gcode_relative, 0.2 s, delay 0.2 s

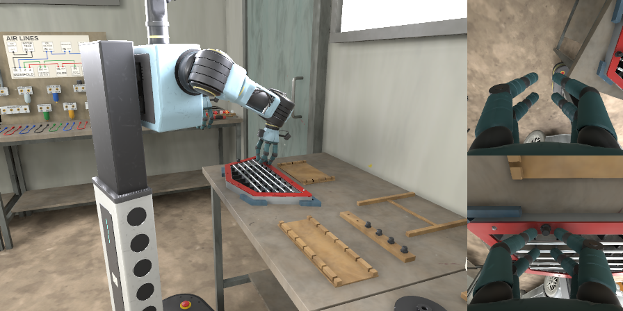R 487 14 52, -24 10 -97, -34 -94 -1, 24, tips 18 -19 131, 19 21 131, -19 16 131, -19 -16 131. L 398 323 163, 0 0 -100, 0 -100 0, 20, tips 19 18 131, 19 -18 131, -19 -18 131, -19 18 131. Base. Camera -405 -937 467, 59 76 -29, 79 -62 -2

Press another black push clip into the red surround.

T1 G91 G1 X-0.5 Y-4.0 Z10.7 A0.0 B0.0 C0.0 S22.2
T2 G91 G1 X0.0 Y0.0 Z0.0 A0.0 B0.0 C0.0 S20.4
